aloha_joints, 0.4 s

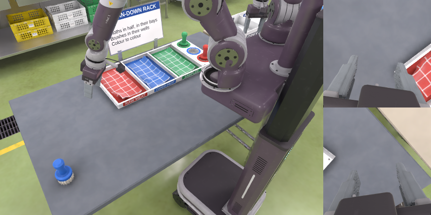R joints 47 7 33 121 0 19 -3, 245 -385 193, 0 0 -100, -69 -73 0, 62. L joints 34 33 18 100 4 12 -6, 441 440 174, 24 15 -96, 53 -85 0, 62. Torso joints 780. Base. Camera -235 752 758, 50 -51 -70, -71 -71 1
[0.591, 0.575, 0.316, 1.749, 0.072, 0.215, -0.102, 0.66, 0.817, 0.117, 0.577, 2.111, -0.005, 0.335, -0.055, 0.66, 0.780, 0.000, 0.000, 0.000]

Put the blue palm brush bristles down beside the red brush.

[0.772, 0.598, 0.311, 1.713, 0.050, 0.220, -0.095, 0.66, 0.816, 0.117, 0.577, 2.111, -0.007, 0.334, -0.051, 0.66, 0.780, 0.000, 0.000, 0.000]
